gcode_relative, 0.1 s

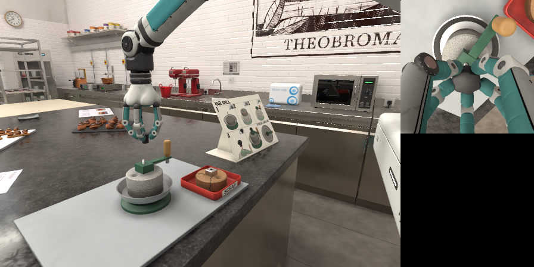R 726 -24 223, 0 -1 -100, -88 47 -1, 29, tips 0 -23 146, 21 -7 147, 13 18 147, -13 18 147, -22 -7 147. Camera 229 457 411, 51 -82 -27, -85 -53 -1

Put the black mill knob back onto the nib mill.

G91 G1 X-2.0 Y4.3 Z-3.7 A-0.1 B0.0 C1.5 S14.3
